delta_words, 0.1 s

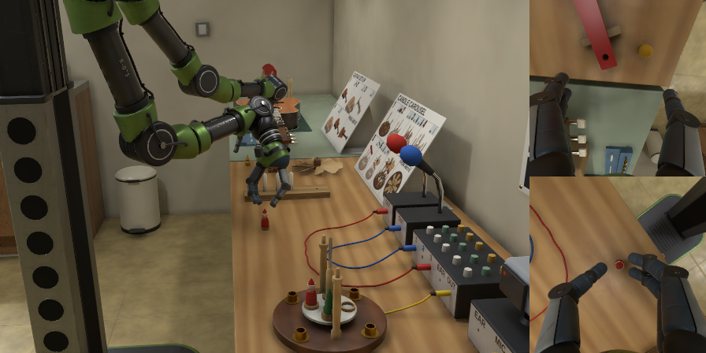R -8 494 1304, -19 91 -37, -89 0 46, 29, tips 0 -24 145, 12 23 146, -12 22 146. L -43 526 1931, 0 100 0, -100 0 -7, 126, tips 0 75 145, 12 -74 147, -12 -74 147. Base. Camera 576, -1 31 95, 100 2 0

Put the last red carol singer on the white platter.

R down 25 close 1t500500500i500499500m500500500 L right 0 B500500500
